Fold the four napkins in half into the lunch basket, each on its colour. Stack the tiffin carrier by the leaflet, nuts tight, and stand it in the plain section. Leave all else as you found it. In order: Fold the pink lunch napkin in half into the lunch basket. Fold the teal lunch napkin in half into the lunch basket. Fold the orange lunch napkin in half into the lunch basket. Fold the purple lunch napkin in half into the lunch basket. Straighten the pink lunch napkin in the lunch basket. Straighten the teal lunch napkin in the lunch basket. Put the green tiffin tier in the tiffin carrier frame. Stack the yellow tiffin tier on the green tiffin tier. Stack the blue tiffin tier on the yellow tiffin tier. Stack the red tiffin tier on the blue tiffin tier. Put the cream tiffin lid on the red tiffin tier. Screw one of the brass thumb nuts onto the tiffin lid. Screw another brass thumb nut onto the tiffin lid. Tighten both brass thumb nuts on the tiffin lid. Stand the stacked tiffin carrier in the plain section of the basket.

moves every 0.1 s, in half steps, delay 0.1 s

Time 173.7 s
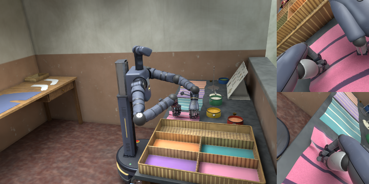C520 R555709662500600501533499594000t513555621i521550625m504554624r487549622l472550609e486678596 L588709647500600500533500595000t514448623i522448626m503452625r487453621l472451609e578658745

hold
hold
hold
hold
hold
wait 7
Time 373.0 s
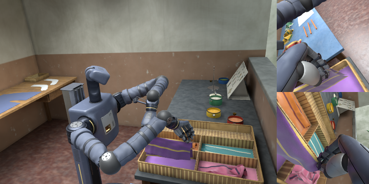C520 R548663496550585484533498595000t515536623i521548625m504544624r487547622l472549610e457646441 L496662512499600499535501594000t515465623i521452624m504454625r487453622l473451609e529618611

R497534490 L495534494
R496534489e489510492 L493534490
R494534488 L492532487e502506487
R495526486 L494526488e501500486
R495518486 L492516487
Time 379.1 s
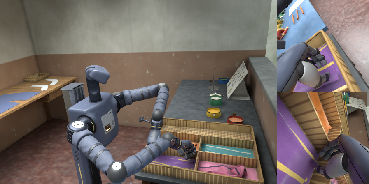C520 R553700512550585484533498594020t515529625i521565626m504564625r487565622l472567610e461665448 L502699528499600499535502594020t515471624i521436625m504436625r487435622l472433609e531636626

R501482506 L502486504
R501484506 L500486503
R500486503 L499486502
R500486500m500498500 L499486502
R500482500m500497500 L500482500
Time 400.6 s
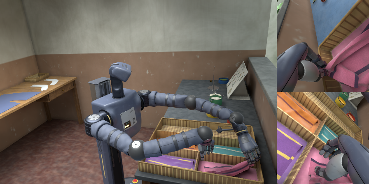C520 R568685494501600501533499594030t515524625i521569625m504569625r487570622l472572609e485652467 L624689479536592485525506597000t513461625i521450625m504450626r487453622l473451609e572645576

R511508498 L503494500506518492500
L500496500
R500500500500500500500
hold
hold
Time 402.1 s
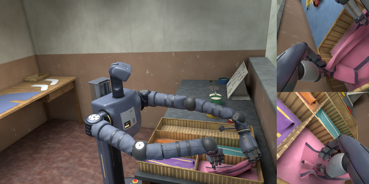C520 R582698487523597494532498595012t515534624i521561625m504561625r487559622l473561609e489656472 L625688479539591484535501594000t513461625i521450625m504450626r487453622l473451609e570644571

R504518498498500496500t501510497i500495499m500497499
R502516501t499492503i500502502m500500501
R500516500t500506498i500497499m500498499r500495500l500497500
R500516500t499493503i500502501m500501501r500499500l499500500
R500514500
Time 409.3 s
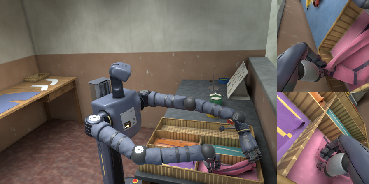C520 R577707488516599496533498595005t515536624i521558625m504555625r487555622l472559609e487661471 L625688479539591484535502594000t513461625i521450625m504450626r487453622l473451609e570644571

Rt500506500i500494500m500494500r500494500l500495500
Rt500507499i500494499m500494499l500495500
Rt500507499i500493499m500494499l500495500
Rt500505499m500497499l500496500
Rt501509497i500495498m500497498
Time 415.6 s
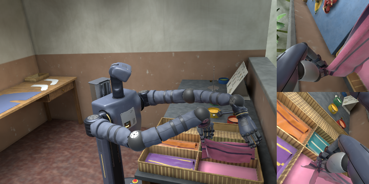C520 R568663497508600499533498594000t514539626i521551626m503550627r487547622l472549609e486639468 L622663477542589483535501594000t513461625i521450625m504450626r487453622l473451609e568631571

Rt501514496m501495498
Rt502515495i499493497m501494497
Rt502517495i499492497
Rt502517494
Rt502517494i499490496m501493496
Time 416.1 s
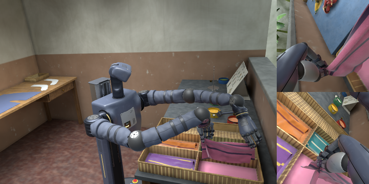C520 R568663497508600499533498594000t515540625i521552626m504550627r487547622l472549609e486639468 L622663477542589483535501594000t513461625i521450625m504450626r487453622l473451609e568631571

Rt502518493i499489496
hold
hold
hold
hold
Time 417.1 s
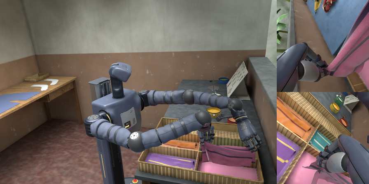C520 R567666493505600500533498595000t515541625i522552626m504550627r487547622l472549609e486640467 L620666472546587482535501594000t513461625i521450625m504450626r487453622l473451609e568632570

R494522475502500507500 L496520475497500490500
R494522475502500507500 L496520475496500492500
R492520477501500506500 L498522476496500492500
R491520478 L497520480498500493500
R490520483 L496518482
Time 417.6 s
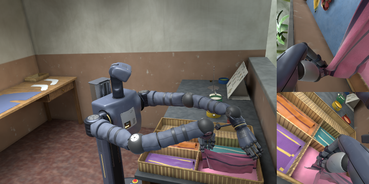C520 R565671486501600502532498595000t515541625i522552626m504550627r487547622l472549609e485643467 L619672466552583479535501594000t513461625i521450625m504450626r487453622l473451609e566636566

R490518483 L496520485
R492518484 L498520486
R494518485 L498518486
R494518485 L498518486
R494520485 L499518484
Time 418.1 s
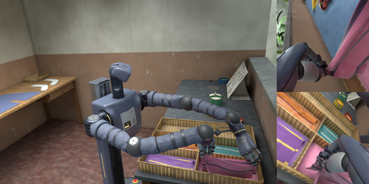C520 R564676482500600502532498595000t515541625i522552626m504550627r487547622l472549609e484645465 L618677461553582479535501594000t513461625i521450625m504450626r487453622l473451609e564639561

R494520485 L500518487
R496516495 L502516497
R501514508 L507512510
R505512516 L510512517
R505512516 L508512519
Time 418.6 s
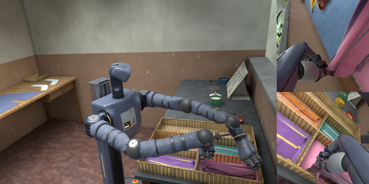C520 R564681481500600502533498595000t515541625i522552626m504550627r487547622l472549609e483648465 L617681460553582479535501594000t513461625i521450625m504450626r487453622l473451609e562642559

R504512515 L508512516
R501512516 L509512514
R501512516 L510512517
R504512515e502502501 L508512519
R504514518e502502501 L508514519
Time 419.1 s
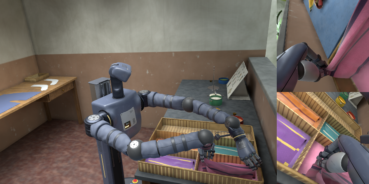C520 R565684485500600502533498595000t515541625i522552626m504550627r487547622l472549609e484650465 L619685464553582479535501594000t513461625i521450625m504450626r487453622l473451609e566643564

R502516517 L508514516e510500517
R502518517 L508514516
R502518517 L508510516
R502518517 L510514517
R504516515 L511512518
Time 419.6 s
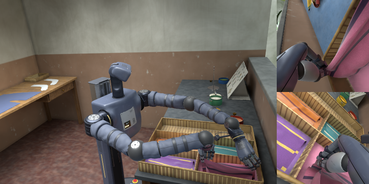C520 R566688489500600502533498595000t515541625i522552626m504550627r487547622l472549609e484651466 L620688468553582479535501594000t513461625i521450625m504450626r487453622l473451609e569644569

R502516517 L510512517
R502516517 L510512517
R504518518 L508514516
R504518518 L510516517
R504518518 L511516518
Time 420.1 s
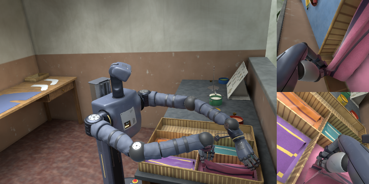C520 R568692493500600502533498595000t514541625i522552626m504550627r487547622l472549609e485654468 L621692472553582479535501594000t513461625i521450625m504450626r487453622l473451609e571645574

R504516518 L510516517
R502516517 L508516519
R502518517 L510516520
R504520518 L510516520
R504518518 L510514517
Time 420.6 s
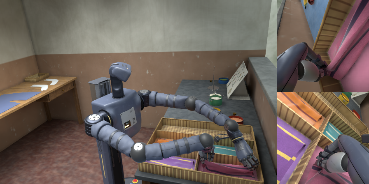C520 R569697497500600502533498595000t514541625i522552626m504550627r487547622l472549609e487656470 L623696477553582479535501594000t513461625i521450625m504450626r487453622l473451609e573648578

R502516517 L510512517
R504514515 L508512516
R504514515 L508512516
R502516514 L508512513
R502516514 L508512513
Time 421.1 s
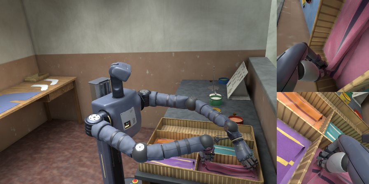C520 R571701501500600502533498595000t514541625i522552626m504550627r487547622l472549609e488658472 L624700481553582479535501594000t513461625i521450625m504450626r487453622l473451609e575650582

R500514513 L507510510
R500508510 L507506508e502498504
hold
hold
hold
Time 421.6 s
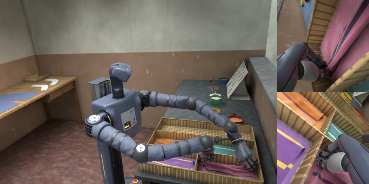C520 R571703503500600502533498595000t514541625i522552626m504550627r487547622l472549609e489660473 L625702482553582479535501594000t513461625i521450625m504450626r487453622l473451609e575650584

L503498502
hold
hold
R497502498 L503498500
R497500498t502512495i499494497m500497497r500503500l500503500 L502498497t503487495i500505498m500502498r500496500l499497501
Rt501499498i499504499m500506498r500508500l501507500 Lt502499498i501492501m500493499r500493499l498490501
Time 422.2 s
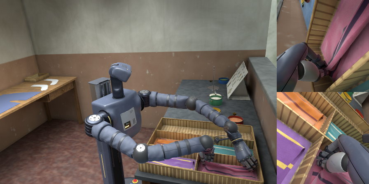C520 R571703503500600502533498595000t514541625i522552626m504550627r487547622l472549609e489660473 L625702482553582479535501594000t513461625i521450625m504450626r487453622l473451609e575650584

R496498499t501489499i499513500m500513500r500515500l501512500 L501498498t502508499i500488500m500487500r499480502l499485501
R497496500t501487500i499513500m501513499r501512499l500513500 L503496500t502510499i500484501m500487500r500485501l500487500
R500494500t500488501r501509499l500507500 L500494500i500488498r500491500
R502492501t500495500i500503499m500503499r500505500l500507500 L500492503t500505500i500494499r501498498l501496499
R502490501t500499500l500504500 L502488504t500501500
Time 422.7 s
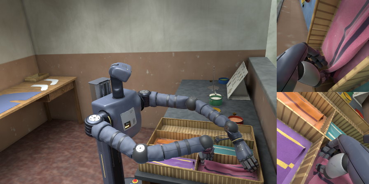C520 R571702503500600502533498595019t515530624i521565626m504564625r488562621l473563609e488660472 L625701482553582479535501594019t515470624i521437626m504436625r487436623l472435610e575650583

R500486503i500499500r500501500 L502486504r500499500
R499486504 L499486504i500501500
R499486504 L499486504
R502486504e503486500 L502484504
R502486504e503484500 L502484504
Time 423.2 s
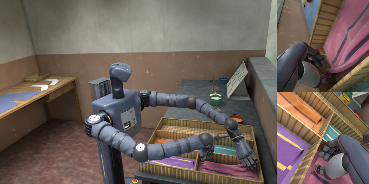C520 R571699503500600502533498595020t515529624i521564625m504565625r488565621l472567609e489659472 L626698483553582479535501594021t515471624i521436625m504435625r487435622l472434609e575648585

R500486503 L502486504
R499484504 L502488504
R502486504 L502488504
R502486504 L500486503
R500484503 L500482503
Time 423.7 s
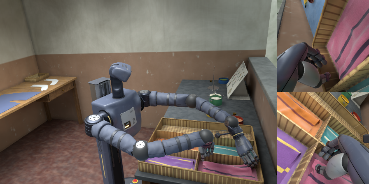C520 R571695504500600502533498595020t515529624i521564625m504565625r488565621l472567609e489656472 L626694484553582479535501594020t515471624i521436625m504435625r487435622l472434609e576646586

R498468496 L498468496
R494452488 L494454488
R492446484 L492446481
R490446483 L493446482e493470482
R495446484 L495446484e492468484
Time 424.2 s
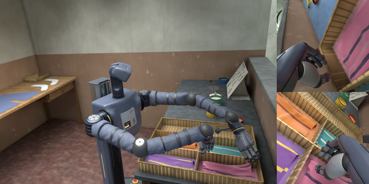C520 R571686503500600502533498595020t515529624i521564625m504565625r488565621l472567609e489651472 L626685482553582479535501594020t515471624i521436625m504435625r487435622l472434609e575642584

R498446483 L494448485e492472484
R496446485 L492448484e491476478
R495450484 L493448482e488476479
R496468489 L496466489
hold
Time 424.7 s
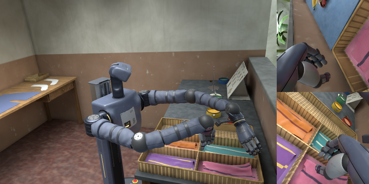C520 R569672498500600502533498595020t515529624i521564625m504565625r488565621l472567609e489643471 L624671478553582479535501594020t515471624i521436625m504435625r487435622l472433609e573635579

L502502501
hold
hold
hold
Lt504498501i500495501
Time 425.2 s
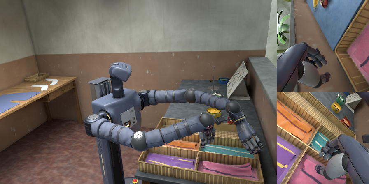C520 R569670498500600502533498595020t515529624i521564625m504565625r488565621l472567609e489642471 L624670477553582479535501594020t515471624i521436625m504435625r487435622l472433609e573634579

Lt527486497i501478501m500487504r500495501l500499500
Lt546468485i503449493m499462504r498473503l497490501
Lt546451469i505437480m500434493r496443493l492472496
Lt521444458i504449476m500428475r496433479l489457487
Lt497454463i503470478l490457477
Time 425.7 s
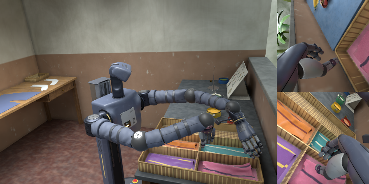C520 R569670498500600502533498595020t515529624i521564625m504565625r488565621l472567609e489642471 L624670477553582479535501594035t561443612i524388620m503397630r485407625l469422609e573634579

Lt491474477i501487488l495473482
Lt494492494i501496496m501496496
Lt497503506i501506506m501525516r500509507l500499499
Lt492512514i502519516m501580516r503555519l502520513
Lt483517516i502525518m501606477r506595493l511564511
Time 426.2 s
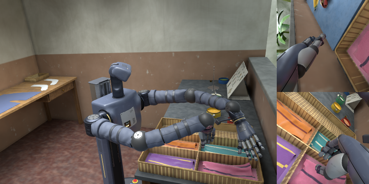C520 R569670498500600502533498595020t515529624i521564625m504565625r488565621l472567609e489642471 L624670477553582479535501594028t561400577i527360601m504354610r483362605l460380588e573634579

Lt475516512i502519513m501580442r507588452l517580477
Lt480511505r503547439l514558453
Li500508504r501509460
Lt497503500m500499493l503500481
Lt500503501m500499497r500499496l501499495
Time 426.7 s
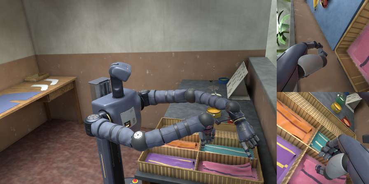C520 R569670498500600502533498595020t515529624i521564625m504565625r488565621l472567609e489642471 L624670477553582479535501594000t533419594i529386619m506460567r490463563l477463560e573634579

R491496496500504500500 L498500503498494503500
R476492492500510500500 L494498508493484510500
R464490488500514500500 L492496511491476516500t500501500
R460488487500516500500 L488494513490474517500
R460488487499516502500 L488496513490472517500
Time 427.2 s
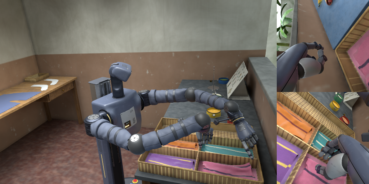C520 R565669496500600501538499592020t515529624i521564625m504565625r488565621l472567609e484643465 L623669479550585481525507597000t533422595i529390621m506459564r490462559l478462555e574633582

R461490488499516502500 L490498513490472517500
R463490489500516500500 L490498513490472517500
R462488487502514501500e457496467 L490496513491474516500e502476521
R462488487500514503500 L490496513491474516500e498476519
R461488488499516502500 L490496513490472517500e500480517
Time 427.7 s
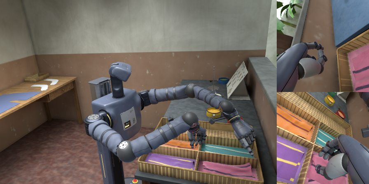C520 R554666493500600501552499586020t515529624i521564625m504565625r488565621l472567609e472644455 L620669482541590485498518598000t533422594i529390621m506459564r490462559l478462555e575629589

R462488491500516500500 L491500516490472517500e501484518
R461486488500516500500 L489498514490472517500
R464490491500516500500 L487506510492472514500
R475492494500516500500 L492520504497470510500
R482494494500516500500 L494530498501470506500
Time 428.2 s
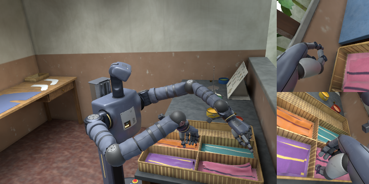C520 R544663490500600500564500577020t515529624i521564625m504565625r488565621l472567609e461643449 L617669486531594485470525592000t533422594i529390621m506459564r490462559l478462555e575624593

R483496492500516500500 L497534498502468504500
R482496494500518500500 L494534498499468504500
R481494496500518500500 L494532498499468504500e492500471
R482494494499516502500 L495530496500470503500e490500467
R482496494499516502500 L497530498500468503500e490504467
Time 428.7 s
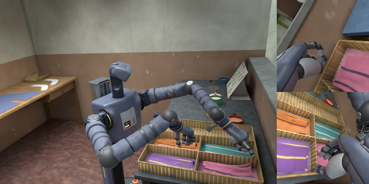C520 R539661489500600500575500566020t515529624i521564625m504565625r488565621l472567609e454643446 L615678486529595494443522579000t533422594i529390621m506459564r490462559l478462555e573624587

R482496494500518500500 L496532499501468506500e491508466
R482494494500518500500 L498532499501470506500
R482494494500518500500 L498532499502470504500
R484496495500516500500 L497532498502468504500
R485496494500516500500 L497532498500468503500
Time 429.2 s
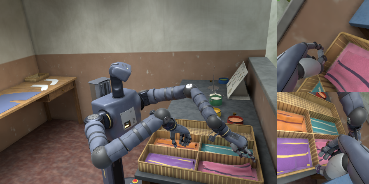C520 R535660487500600500585500552020t515529624i521564625m504565625r488565621l472567609e448641444 L614686486526597503422519560000t533422594i529390621m506459564r490462559l478462555e571626578

R484494495500518500500 L498532496499468504500
R482494494500518500500e478488496 L497532498501470506500
R482496494500516500500e474488495 L497532498502470504500
R486498495500514500500 L497526498500476503500e481514466
R493498500 Le490502483
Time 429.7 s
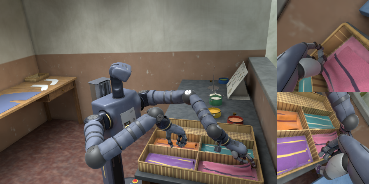C520 R530659485500600500592500538020t515529624i521564625m504565625r488565621l472567609e442639442 L614695485519598510407515534000t533422594i529390621m506459564r490462559l478462555e567633567

hold
hold
hold
hold
L500510500
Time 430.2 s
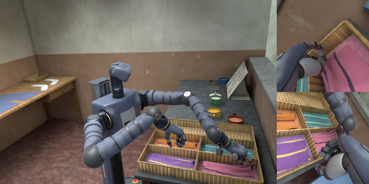C520 R529659485500600500594500535020t515529624i521564625m504565625r488565621l472567609e440638442 L613697485518598510406515530000t533422594i529390621m506459564r490462559l478462555e565633565

R500500500 L501520498
L501524498
L501522498500498500500
L500522497
L500524497
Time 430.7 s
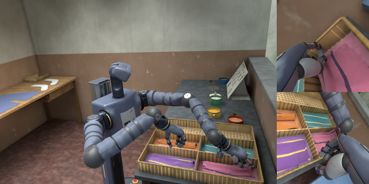C520 R529659485500600500594500535020t515529624i521564625m504565625r488565621l472567609e440638442 L614701485518598511406515529000t533422594i529390621m506459564r490462559l478462555e565636564

L501522498
L501522498
L501522498
L503520500
L502512501
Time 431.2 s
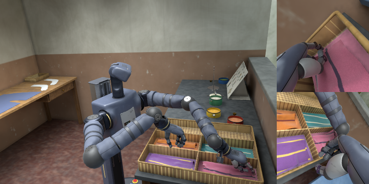C520 R529659485500600500594500535020t515529624i521564625m504565625r488565621l472567609e440638442 L614708484518598511405515529000t533422594i529390621m506459564r490462559l478462555e564640562

hold
hold
L500498500
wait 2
L500502500
L501506498
